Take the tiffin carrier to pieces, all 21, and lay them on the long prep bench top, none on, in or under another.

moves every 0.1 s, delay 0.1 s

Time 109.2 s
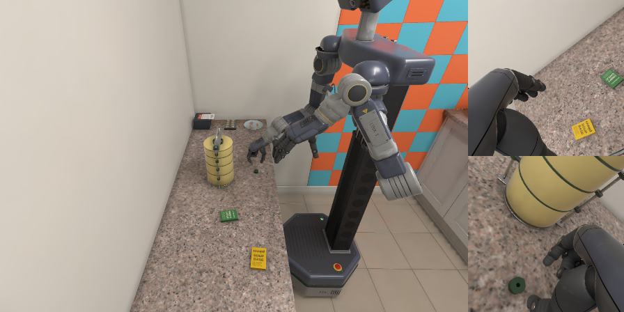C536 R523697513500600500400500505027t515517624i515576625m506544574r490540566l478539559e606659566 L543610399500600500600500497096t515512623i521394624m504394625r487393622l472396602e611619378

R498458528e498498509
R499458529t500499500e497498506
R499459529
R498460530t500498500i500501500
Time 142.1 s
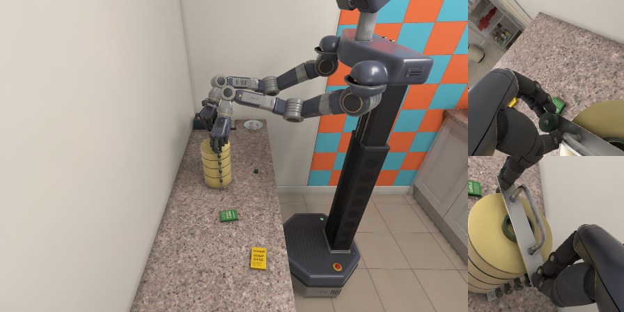C536 R468654518501600499450500413000t515543623i523544623m506545624r490543556l478542551e546621573 L478654477500600500532500595026t515473624i524433626m506431626r490457556l478459551e564621498

Li500494500m500495499r500501504l501502505
Lm500499500r500503504l500501503
Lr500502504l500500502
L502499499500504500500m500501500r500501505l500500502
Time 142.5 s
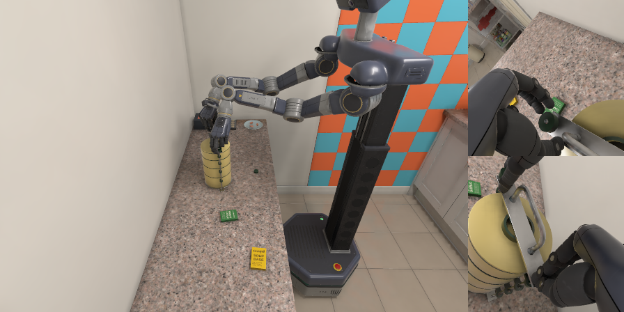C536 R468654518501600499450500413000t515543623i523544623m506545624r490543556l478542551e546621573 L478654477500600500532500595038t515479624i524427626m506426625r490460562l478461555e564621498

L502499499500512500500
Rt501507498 L501500499501522501500l501500502e514510502
Rt501503499i500501500m500499499 L501500499501532500500e518514502
Rt501502500i500502501r500500501l501499501 L502499498500537500500l500500502
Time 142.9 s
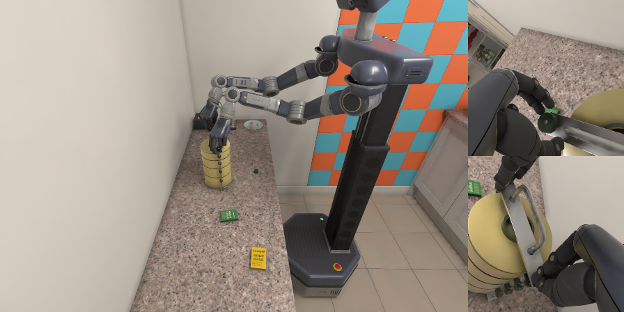C536 R468654518501600499450500413000t514543623i523544623m506545624r490543556l478542551e546621573 L478654477500600500555499584037t515479624i524427626m506427625r490460566l479461558e568624498

Rt501500500i501505501m500504500r500499503l501498502 L502499498500538501500
Rt501501500r500498504l501498504 L501499499500537501500
Rt501502499i500502500m500502500r500499504 L501500499500535500500
Rt501505498i500501500m501500500r500500502 L501500498500534500500
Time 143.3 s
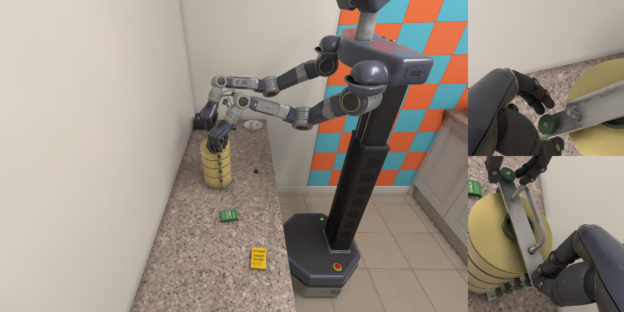C536 R468654518501600499450500413000t515543624i523546624m506547623r490541560l479540555e546621573 L478654477500600500594500534037t515479624i524427626m506427625r490460566l478461559e574632496

Rt501507498i500500499m500499500r500501499l500500499 L501499498500533500500e493502493
Rt502509497i500499499m500498499r500501497l500500498 L502499499500531500500e490500493
Ri499498499m500496499 L502499500500530500500e487500492
Ri499497499m500495499r500501497l500501498 L501500499500528500500e485499490
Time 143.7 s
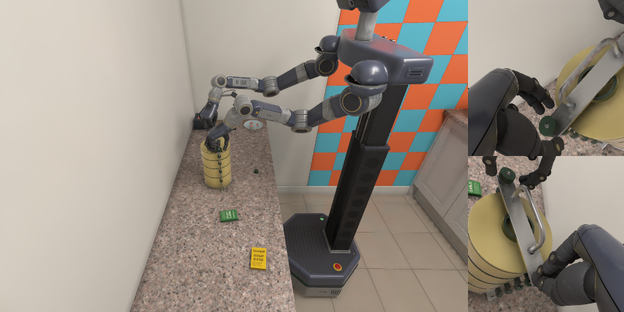C536 R468654518501600499450500413000t515544623i523545624m506546623r490542559l479540554e546621573 L478654477500600500600500492037t515479624i524427626m506427625r490460566l478461559e572633494

Rl500501498 L501499499501527500500e483497489
Rr500501498 L501499499501526500500e483496489
Rl500501499 L501499498500524501500e482495490
L502499498500518500500
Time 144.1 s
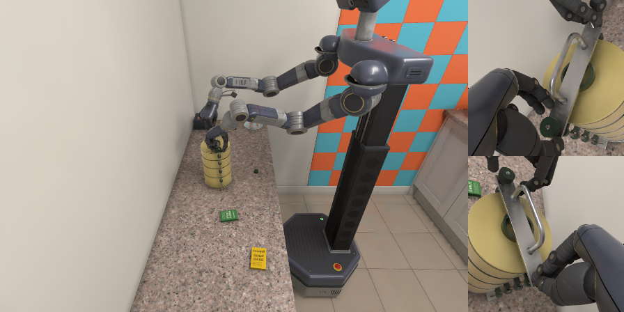C536 R467654518501600499450500413000t515544623i523545624m506545625r490543556l478541552e546621573 L477654477500600500588500453037t515479624i524427626m506427625r490460566l478461559e566632489

L502499499501508500500
L502499499501502500500
hold
Lt500495500i500506500m500505500
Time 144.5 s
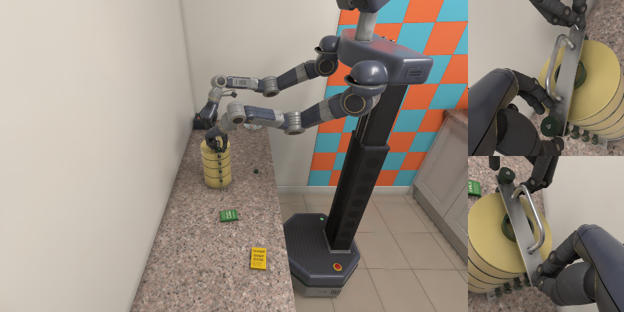C536 R467654518501600499450500413000t515544623i523545624m506546625r490543556l478542551e546621573 L478654477500600500582500442037t515479624i524427626m506427625r490460566l478461559e562631487

hold
Lt500495500i500506500m500505500
Lt500499500i500506500m500505500
L501499500t500501500i500506500m500505500
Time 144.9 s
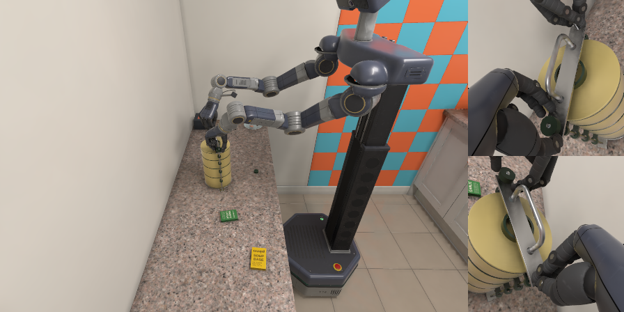C536 R468654518501600499450500413000t515544623i523545624m506546625r490543556l478542551e546621573 L478654477500600500582500443027t515476625i524434626m506433625r490460566l478461559e562631487

Li500507500m500505500
Li500507500m500505500
Li500507500m500505500
Li500507500m500505500
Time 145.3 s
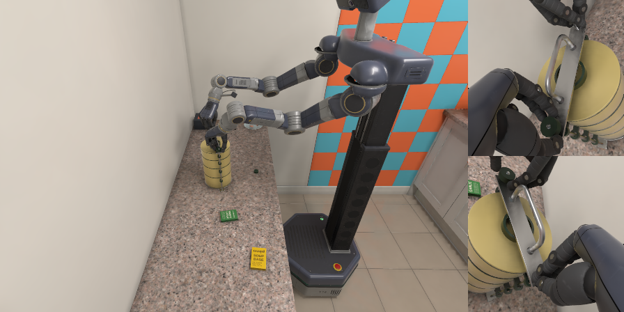C536 R467654518501600499450500413000t515544623i523545624m506546625r490543556l478542551e546621573 L478654477500600500582500443022t515477625i524442626m506439625r490460566l478461559e562631487

Li500501499m500505500
L502500498500496500500t500494499i499505498m500502499
L502500498500488500500t501486497i498508497m500504497r500500498l501500499
L502499499500480500500t501483496i498510497m500506497r500500497l501500497
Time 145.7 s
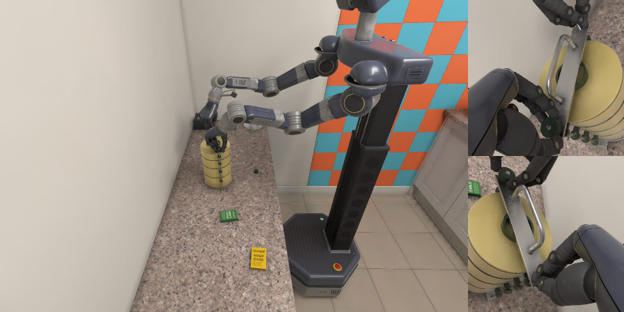C536 R467654518501600499450500413000t515544623i523545624m506546625r490543556l478542551e546621573 L477654477500600501586500450019t514476624i524444626m506441625r490460566l478461559e564632488

L502499499500474500500m500507497
L501499499499472500500t503484497r500500497l501500497
L501499498499471500500t504484496i498509496m499509496r500500497l501499498e514499511
L502499498500471500500t505482495i497510496m499510495l501499498e512497511
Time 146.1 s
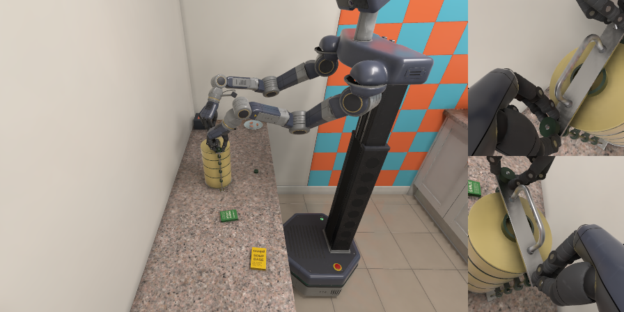C536 R468654518501600499450500413000t515544623i523545624m506546625r490543556l478542551e546621573 L477654477500600500599500489017t513474624i525445626m507440625r490460562l479461555e571633493

L502499499500472500500t505481495i497511496r500500497l500500498e509497509
L502499499500473500500t505480495m499511495l500500498e506496508
L502499500500474500500t504479494i497513495m499512495r500499497l500500498e503495507
L502500500499475500500m499513495l500499498e501494506
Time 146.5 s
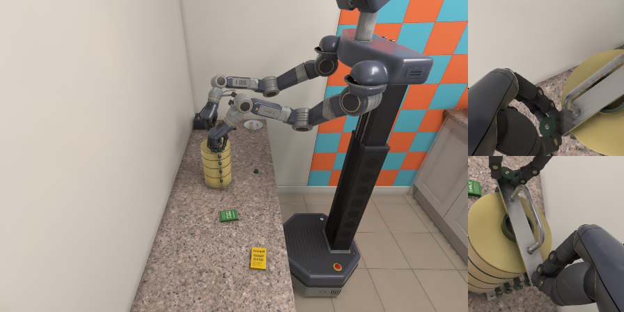C536 R467654518501600499450500413000t515544623i523545624m506545625r490543556l478542551e546621573 L477654477500600500595500531015t515473624i525445626m506440625r490460559l479460553e574631497

L502500500499475500500r500499498
L503500501500476500500
L503500500501477499500
L502500501501477499500i496511496m500514494r500499499l500499499
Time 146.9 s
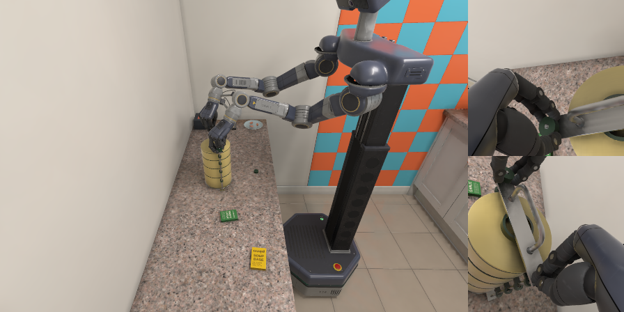C536 R467654518501600499450500413000t515544623i523545624m506545625r490543556l478542551e546621573 L477654476500600500577500564014t514473624i525447625m505440626r490459557l479459552e573628498

L502500501500477500500
L503500502500478500500
L503500502501479499500m501514493r499499499
L502500502501480499500
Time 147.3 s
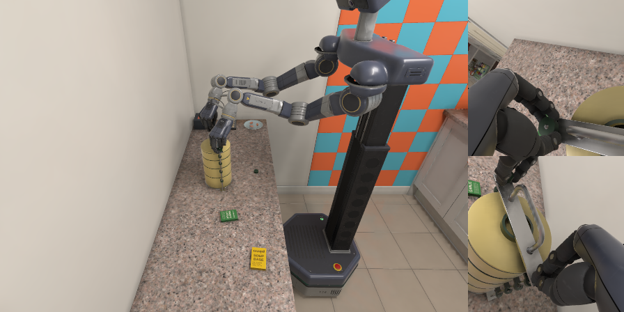C536 R467654518501600500450500413000t515544623i523545624m506545625r490543556l478542551e546621573 L477654476499600499551501586014t514472624i524446626m505440626r490458556l478458551e569624499

L502500502501481499500
L503500503501486499500m499513494r500499500
L503500503501493499500
hold
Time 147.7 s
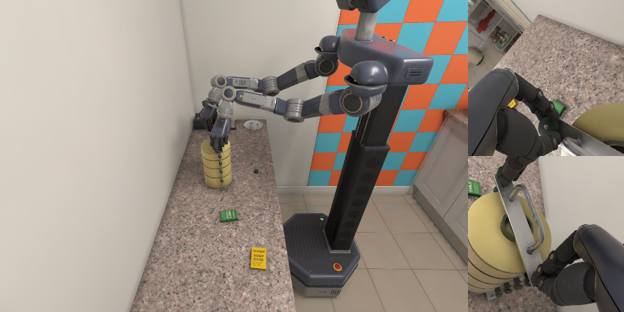C536 R467654518501600500450500413000t515544623i523545624m506545625r490543556l478542551e546621573 L477654476499600499532501595014t514472624i524446626m506439626r490457556l478458551e564621498

Lt505482495m499516493
hold
Lt503491498i499506498m500509497
Lt499500500i500501500m501500500
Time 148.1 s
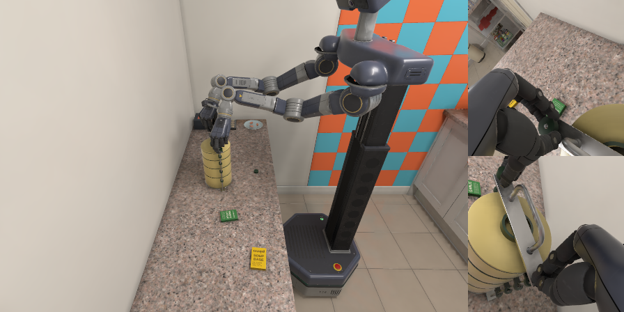C536 R467654518501600500450500413000t515544623i523545624m506545625r490543556l478542551e546621573 L477654476500600499532501595014t515472624i524446626m504439626r490457556l478458551e564621498

Lt499502500i500499500m501498500
Lt499503500i499498500m501497500
Lt500504500i499497499m500497499
Lt500507500i500490499m500493499r500501502l500501501
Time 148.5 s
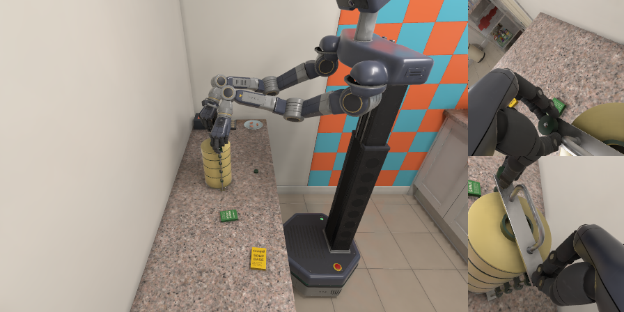C536 R468654518501600499450500413000t515544623i523545624m507545625r490543556l478542551e546621573 L478654477500600500532501595022t514475624i524441627m506434627r490457556l478458551e564620498

Lt501510500i499480498m500489498r500500504l500502505
Rt501500500i501503501m500503500r500500501 Lt501505500i500480497m501489498r500501504l500501504
Rr500498503l501499503 Lt501501500i499490499m501496499l501502504
Rt500501500r500498505l501498504 Li500500501m501501500r500503504l501501504
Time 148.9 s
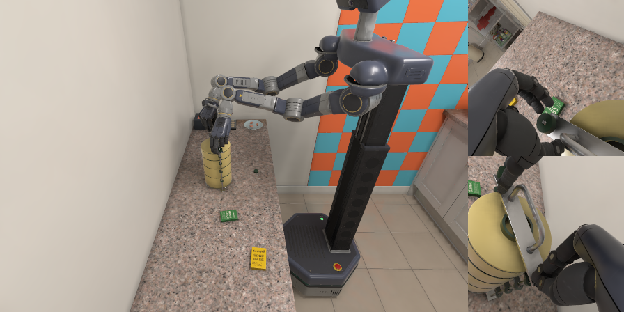C536 R468654518501600499450500413000t515544623i523547625m506547624r490543557l478542552e546621573 L478654477500600500532500595044t515482624i524422624m506423624r490458560l478460555e564620498

Rt501504499i499500500m500500499 L503500498500505500500i500504501m500503501r500502504l501501504e503500502
Rr500500501 L506502498500512500500r500501505
L507502499501521500500r500500502
Ri500499499l500501499 L505500499501531500500r500500502l500500501
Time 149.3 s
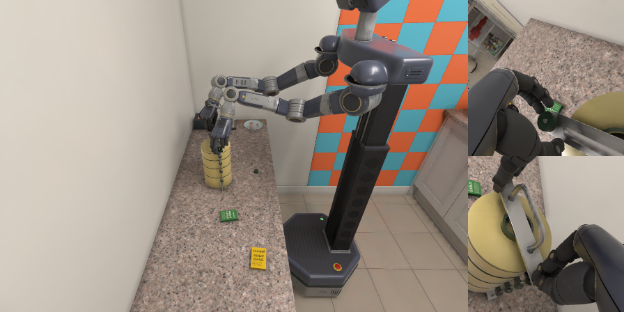C536 R468654518501600499450500413000t515545623i523548625m506547623r490541561l479540555e546621573 L479655477500600501549499587040t515481624i524426625m506426625r490460565l479461559e569624499

Rt501504498r500500499 L502499498500537500500
Rr500501498l500501498 L501499498500537500500
L501499499500536501500e508509497
Rt501506498i500499500m500498500 L502499499500535501500
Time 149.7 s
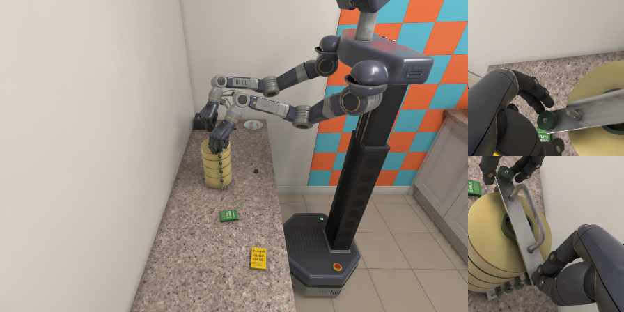C536 R468654518501600499450500413000t515545623i523546624m506547623r490542559l478541553e546621573 L479655477501600501588499548040t515481624i524426625m506426625r490460566l479461560e576630498

Rt501507497i500499499m499498499r500500498l500500499 L502499499500533500500
Rt501507498 L501499498500532500500
Rl500501499 L501500498501531500500
Rt501503499i499497499m500496499r499501499l500501499 L501500498501529500500
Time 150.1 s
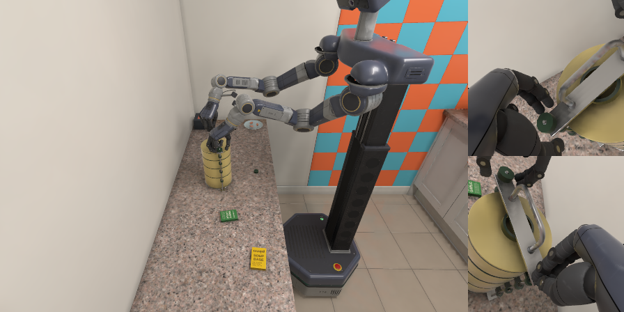C536 R468654518501600499450500413000t514546623i523547624m505547624r490542557l478541552e546621573 L479655477501600500600499500040t515481624i524426625m506426625r490460566l479461560e574633494

Rt501500500i500498500m501497500 L501499498501528501500
Rr500500501l501499501 L501499499500527501500e484497492
Rr500499502 L501500499500525500500e483495492
Rt500503499i499498499m499498499 L502499499501524500500e482495490
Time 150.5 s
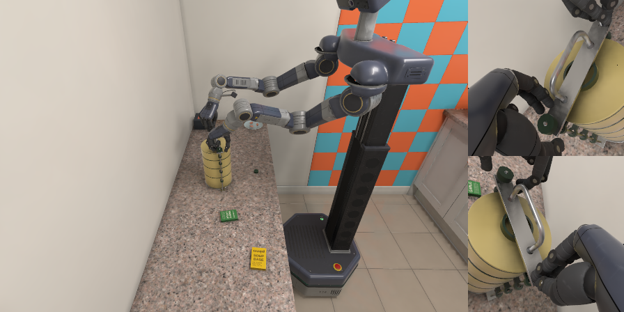C536 R467654518501600499450500413000t515544623i524546624m506546624r490542558l479541552e546621573 L479655477500600500592500460040t515481624i524426625m506426625r490460566l479461560e567633490

Rt500504498i499497499m499497499 L502499499501518500500
Rt501506498l500500501 L502499499500508500500
Rt501502500i499499500m500498500
hold
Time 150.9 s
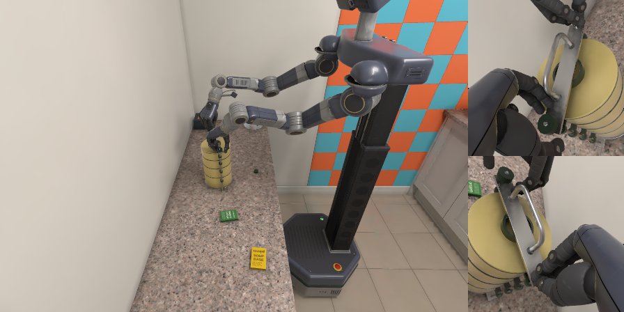C536 R468654518501600499450500413000t515544624i523546624m506545625r490542559l478541553e546621573 L480654477501600501584500445040t515481624i524426625m506426625r490460566l479461560e564632488

Lt500496500i500504500m500505500
Rt500498500i501504501m501505500r500499503l501499502
Rr500499505l501499504 Lt500496500i500504500m500505500
Rr500499505l500499504 Lt500496500i500504500m500505500
Rt501502499i500502500m500502500 Li500504500m500505500
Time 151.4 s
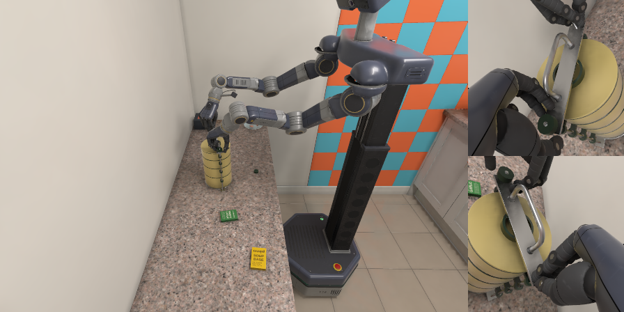C536 R468654518501600500450500413000t515543624i523547624m506547624r490541562l479540556e546621573 L479654477501600501584500445031t515477624i523430625m506431625r490460566l479461560e564632488

Rt501504499i500501500m499500500r500500499l501500500 Lt500497500i500504500m500505500
Rt501506499i499500500m500499500r500500497l500501498 Lt500496500i500504500m500505500
Rt501507498i500499500m500498500l501500498 L501500499i500504500m500500499
Rt501505499i500500499m500499500r500500497l500500498 Lt500496500i500504500m500500499
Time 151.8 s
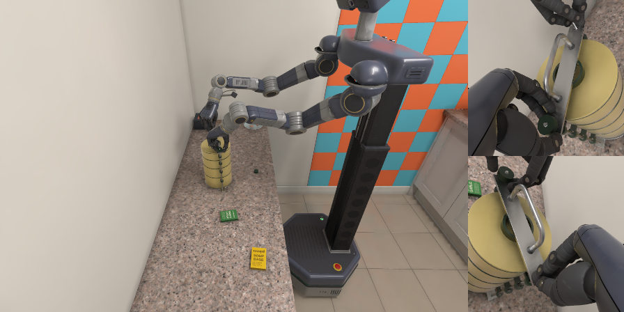C536 R468654518501600499450500413000t514545623i523546624m506547624r490541562l479540556e546621573 L479654477501600501584500445023t515473624i523435625m506435626r490460566l479461560e564632488

Ri500496499m500496500r500500497l500500498 Lt500501500i500504500
Rt501505498m500495499l500500498 L501499499500496500500i500504500
Rt501501499i499497499m500497499r500501498l500501498 L501499499500489500500i500504500
Rt501503499 L502499499500481500500i500504500
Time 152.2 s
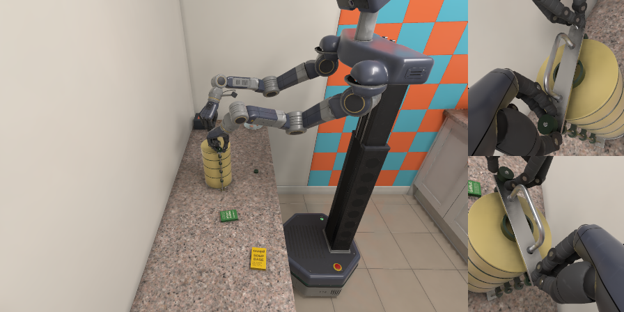C536 R468654518501600499450500413000t515545624i524546624m506546625r490541559l479540554e546621573 L479654477501600501586500449022t515474624i524439625m506434625r490460566l479461560e565632489

Rt501505498i499497499m499497498 L502499499500474500500t500497500i500500499
Rt500503499i499498499m500498499 L502499499500471500500t500492499i499502499m500503499r500499498l500499498e516500512
L501500498499471500500t501489498i499503499m500505499r500500497l501500497e514498512
Rt500497501i500504501m500504501r500500502l500499502 L501499498499472500500t501491497i499504499m500506498r500500497l501499497e511497510
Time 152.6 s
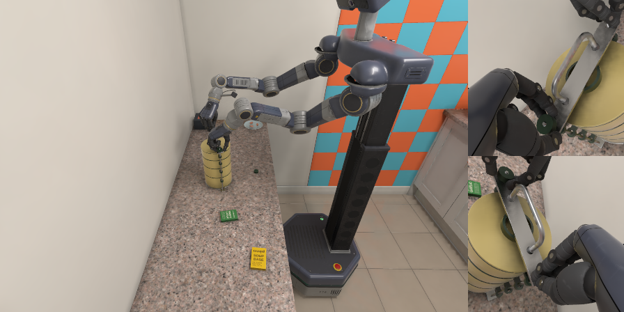C536 R468654518501600499450500413000t515544623i523545624m506546625r490541558l478541553e546621573 L479654477501600501599499486017t515469624i524440625m506434625r490460565l478461559e573633494

Rr500499504l501499504 L501499498500473500500t500492498i499505499r500500497l501499497e508496508
Rr500499505l501499504 L502499498500473500500t500493498i499505498r500500497e505495507
Rt501502500i500502501m500502500l500499503 L502499498499474500500r500500497l500500498e503495507
Rt501503499i500501500m500500499 L502499498499474500500r500500497l500500498
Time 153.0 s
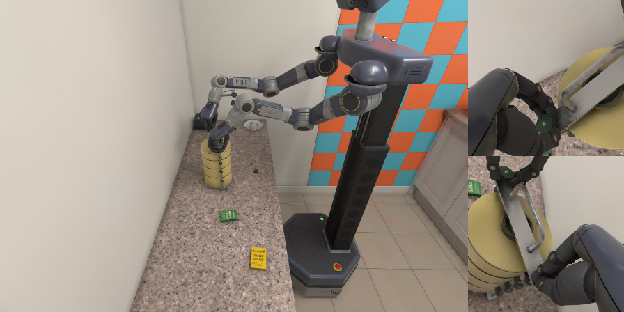C536 R468654518501600499450500413000t514543624i523547624m506548625r490540563l479540557e546621573 L479654477500600501596499528016t516468624i524440625m507434625r490460561l479460555e576631498

Rt501505498m500499499r500500499l500500499 L503499498500475500500l500500498
Rt501505498i500499499m500498499r500501498 L503499498500476499500r500499497l500499498
Rt501507497i499497498m500497498r500500497l501501498 L503499498500476499500
Rt501507497r500500497l501501498 L503499498500477499500
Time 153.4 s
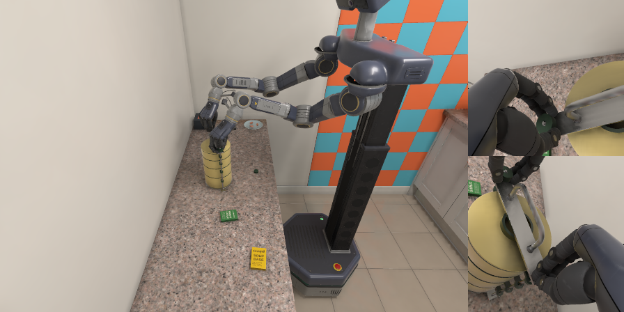C536 R468654518501600499450500413000t515546623i523548625m506548624r490541562l479539556e546621573 L479654477500600501579500561016t516468624i524440625m507434625r490459558l479459553e574628499

Rt501505498i499497499m500498499r500500497l501501498 L503500499500478499500r500499499l500499499
Rt501501500i500499500m500499500l500500498 L503499499500478500500
Rt501500500r500501498l500500498 L503499499500479499500
Rt501501500i500499500r500501499 L503500499500480499500r500499499l500500499e485485500
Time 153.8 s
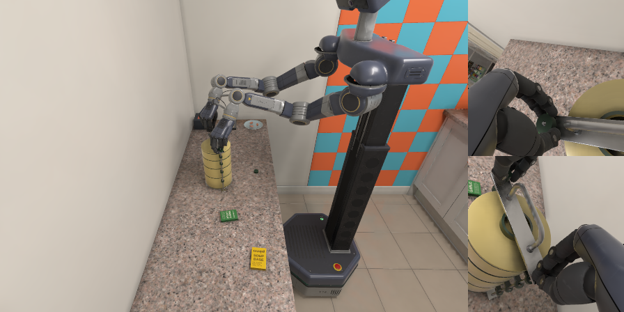C536 R468654518501600499450500413000t515546623i523548625m506549624r490541559l479540554e546621573 L479654477500600500554500584016t515468624i524441625m507434625r490458557l478458552e570624499

Rt501503499 L503500500500481499500
Rt501504499i499498499m500498499r500501499l500501500 L503499500501485499500
Rl500501499
Rt501505498i499497499
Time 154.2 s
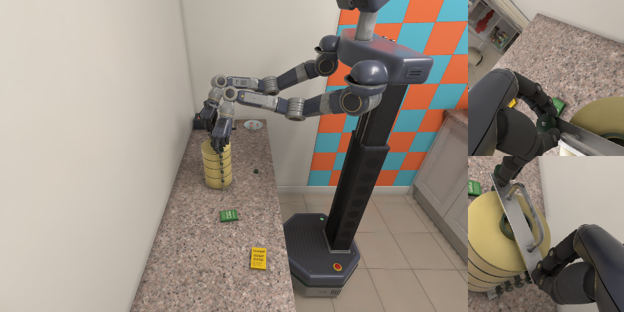C536 R468654518501600499450500413000t515546623i523548625m506549624r490542558l479541553e546621573 L479654477500600500533500595016t515468624i524441625m507434625r490458556l478458551e566620499

Rt501506498i499497499m500497499
Rt501505498r499501499
hold
Rt501503499i499498499m500498499
Rr500499501
hold
Rt501504498
hold
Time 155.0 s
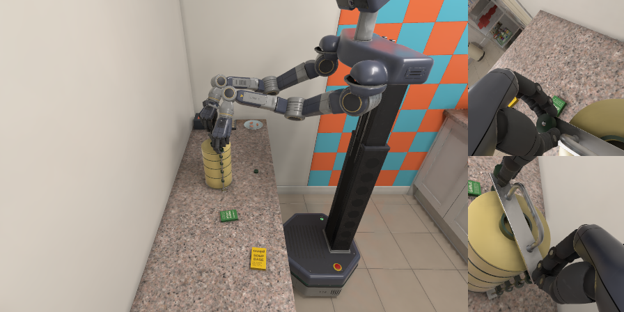C536 R468654518501600499450500413000t515546623i523549625m506548625r490542558l478541552e546621573 L479654477500600500532500595016t515468624i524441625m507434625r490458556l478458551e566620499

Rm499498498
Rt501506498i499496499m499497498r500501499
Ri499496498
R502498500i499496498l500500499
R502494500r500500499
R502490500t501506498
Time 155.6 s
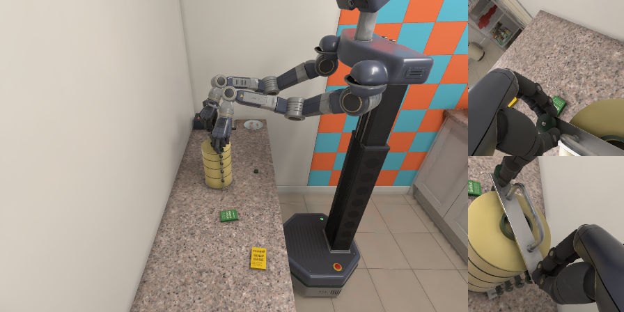C536 R468654518501600500450500413000t515547623i523548624m506548624r490543557l478541551e546621574 L479654477500600500532500595016t515468624i524441625m507434625r490458556l478458551e566620499

R502488501
R502487501t501502499i500498499m500498499r500501499l500501500 Lt501494498i499504499m499507497
R502486501t501505498i499497499m500497499 L503500501
R502485505500502500500
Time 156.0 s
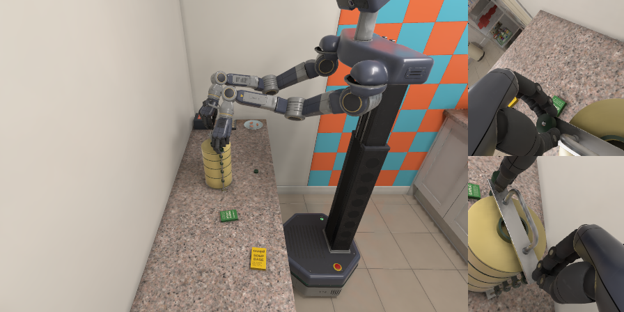C536 R468650518501600499450500413000t515547623i523548624m506548624r490543556l478542551e545619574 L479654477500600500532500595016t515468624i524441625m506434625r490458556l478458551e566620499

R502484515500506500500t501500500i500501500m500501500r500499502l501499502
R502483525501511500500t500495501i500505500m500505500r500498506l501499503
R501480534501514501500t500483502i501517502m501516501r500499506l501497507
R500479538500516501500t500491502i501507501m501507501r500499504
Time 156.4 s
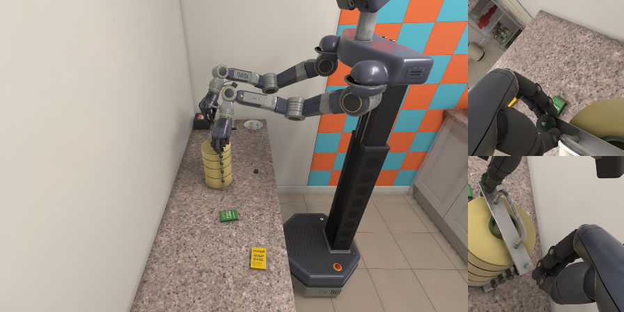C536 R468642527500600500440500420000t515546623i523551625m506551624r490542560l478541553e547618580 L479654477500600500532500595015t515468623i524441625m506435625r490458556l478458551e566620499

R501480536500515500500t500486501i500510500m500511501r500500502e507494519
R503482530500513500500t500496500i500502499m500503500r500500502l500500502e505493516
R503487521500510500500t500488500i500511500m500511500r500500502l500500502
R502491512501506500500t500487500i500513500m500513500r500500502
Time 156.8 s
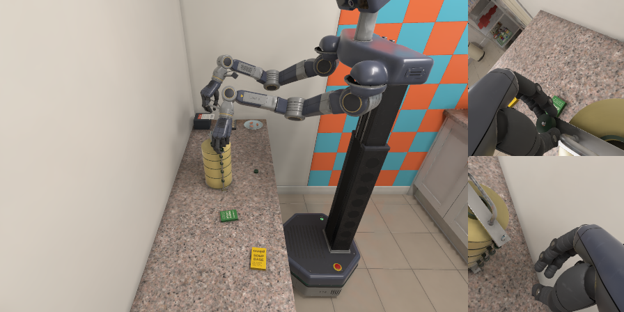C536 R468634541500600500425500434015t515532625i524562625m506562625r490541563l479539558e550617587 L479654477500600500531500595015t515468623i524441625m506434625r490458556l478458551e566620499

R501495505501503500500
Rr500499501
Rr500499501
hold
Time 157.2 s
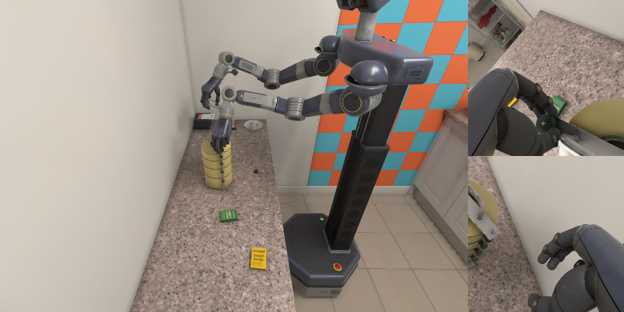C536 R468632544500600500421500438041t515519625i524575625m506575625r490540566l479539560e551616588 L479654477500600500531500595015t515468623i524441625m506434625r490458556l478458551e566620499

hold
Lt500495499m500506498
Lt500497499i500502499m500503499
Lt500501500i500499500m500499500
Lt500502500i500498500m500498500
Lt500503500i500497500m500497500
Lt500504500i500497500m500497500
L502500499t500507501i500489500m500493500r500501502l500501502
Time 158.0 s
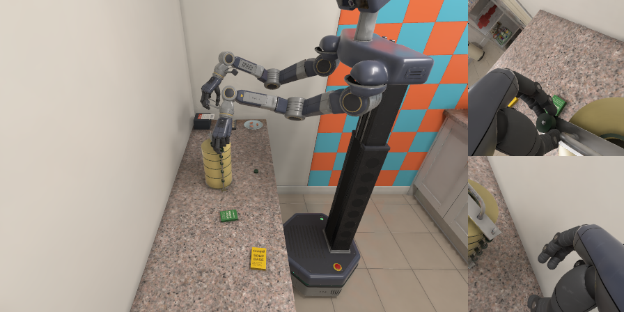C536 R468632544500600500421500438041t515519625i524575625m506575625r490540566l479539560e551616588 L479654477500600500532500595022t515471623i524437625m506431625r490458556l478458551e566620499

Lt500507501i500488500r500501504l500501503
Lm500497500r500503505l501503504
Lt500503500i500498500m500501500r500501506l501501505
Lt500502500
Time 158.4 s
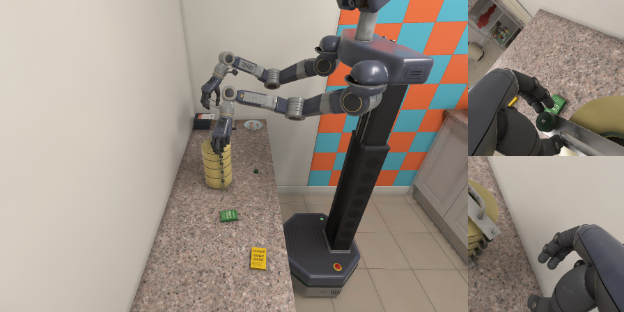C536 R468632544500600500421500438041t515519625i524575625m506575625r490540566l479539560e551616588 L479654477501600501532499595037t515478624i524425625m506425625r490460561l478461554e566620499

L503499498500504500500r500499503l500500503
L506499496500512500500r500500502
L506499496500522501500r500500502l500500502
R502499499 L504499497500530501500
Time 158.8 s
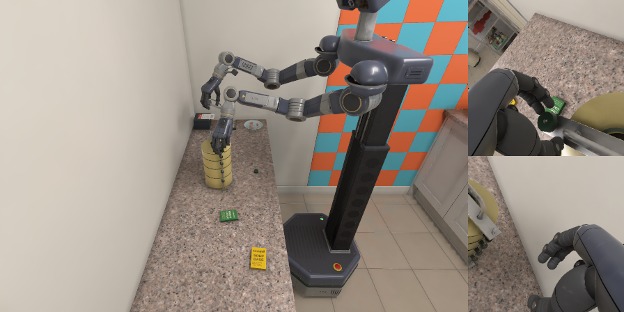C536 R468632544500600500421500438041t515519625i524575625m506575625r490540566l479539560e551616588 L480654476501600500540499592037t515479624i524427625m506426625r490459564l478461558e568622500

L502499498500534500500e516513500
L501499499500534500500
L501499499501533501500
L501500499501532501500
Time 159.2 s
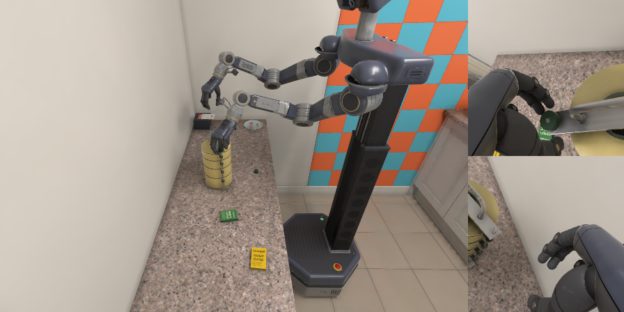C536 R468632544500600500421500438041t515519625i524575625m506575625r490540566l479539560e551616588 L481654476501600500582499557037t515479624i524427625m506426625r490459566l479461559e577630499

L501500499500530500500
L502499498500529500500
L502499498500528501500e493502494
L501500499500527501500
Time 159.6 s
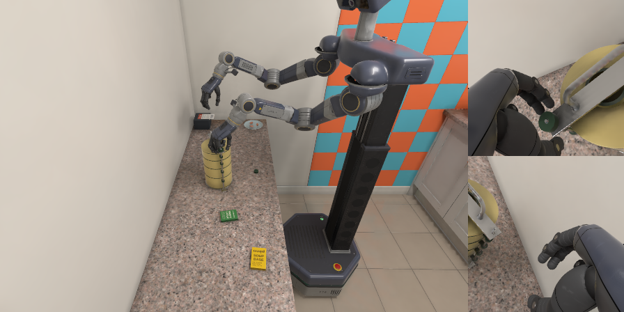C536 R468632544500600500421500438041t515519625i524575625m506575625r490540566l479539560e551616588 L481654476501600501598499520037t515479624i524427625m506426625r490459566l479461559e576632497

L501500499500526500500
L501500498500525500500
L501500498500523500500
L501499499501521500500
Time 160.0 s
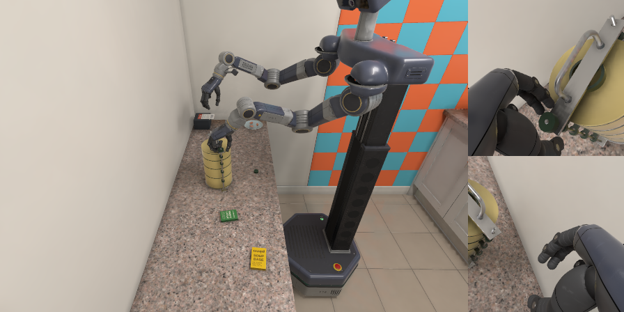C536 R468632544500600500421500438041t515519625i524575625m506575625r490540566l479539560e551616588 L481654476500600500597500475037t515479624i524427625m506426625r490459566l479461559e570633492

L501499499501515500500
L502499499500507500500
hold
hold
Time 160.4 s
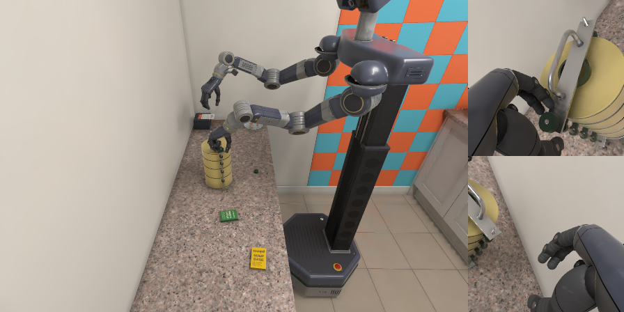C536 R468632544500600500421500438041t515519625i524575625m506575625r490540566l479539560e551616588 L481654476500600500591500458037t515479624i524427625m506426625r490459566l479461559e568633490

L501500499
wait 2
L500500498
L500500498
hold
